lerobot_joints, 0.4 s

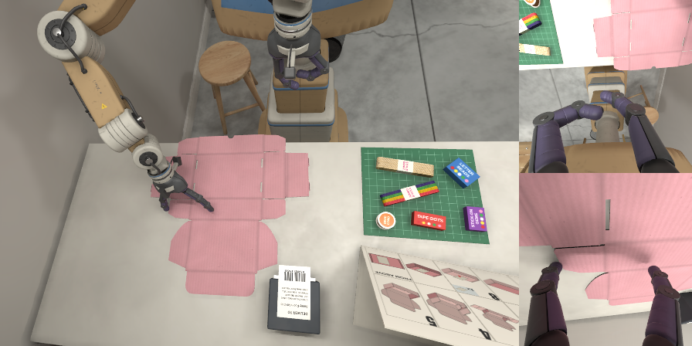R joints 78 41 -110 78 -39 -11 35, 512 -322 823, 37 11 -92, -1 99 12, 126, tips 0 -75 146, 0 74 146. L joints 125 -9 -97 98 -72 32 -69, 284 -4 1089, 0 0 -100, 0 -100 0, 0, tips 0 0 146, 0 -11 108. Torso joints 553. Base. Camera 659 20 1573, -33 -16 -93, -8 99 -15
{"right_j1.pos": 78.5, "right_j2.pos": 41.4, "right_j3.pos": -110.2, "right_j4.pos": 78.0, "right_j5.pos": -38.6, "right_j6.pos": -11.1, "right_j7.pos": 35.5, "right_grip.pos": 100, "right_thumb_x.pos": 0.0, "right_thumb_y.pos": -74.5, "right_thumb_z.pos": 146.1, "right_index_x.pos": 0.0, "right_index_y.pos": 74.4, "right_index_z.pos": 146.3, "left_j1.pos": 125.2, "left_j2.pos": -9.1, "left_j3.pos": -97.0, "left_j4.pos": 98.4, "left_j5.pos": -71.6, "left_j6.pos": 31.7, "left_j7.pos": -69.4, "left_grip.pos": 0, "left_thumb_x.pos": 0.0, "left_thumb_y.pos": -0.1, "left_thumb_z.pos": 146.0, "left_index_x.pos": 0.0, "left_index_y.pos": -11.0, "left_index_z.pos": 108.0, "t1.pos": 552.5, "forward.pos": 0.0, "left.pos": 0.0, "turn_left.pos": 0.0}

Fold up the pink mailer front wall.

{"right_j1.pos": 78.2, "right_j2.pos": 41.2, "right_j3.pos": -110.0, "right_j4.pos": 79.0, "right_j5.pos": -38.8, "right_j6.pos": -11.9, "right_j7.pos": 36.3, "right_grip.pos": 100, "right_thumb_x.pos": 0.0, "right_thumb_y.pos": -72.9, "right_thumb_z.pos": 146.7, "right_index_x.pos": 0.0, "right_index_y.pos": 73.6, "right_index_z.pos": 146.8, "left_j1.pos": 125.2, "left_j2.pos": -9.1, "left_j3.pos": -97.0, "left_j4.pos": 98.4, "left_j5.pos": -71.6, "left_j6.pos": 31.7, "left_j7.pos": -69.4, "left_grip.pos": 0, "left_thumb_x.pos": 0.0, "left_thumb_y.pos": 0.2, "left_thumb_z.pos": 146.5, "left_index_x.pos": 0.0, "left_index_y.pos": -10.6, "left_index_z.pos": 108.5, "t1.pos": 552.5, "forward.pos": 0.1, "left.pos": -0.3, "turn_left.pos": 0.0}
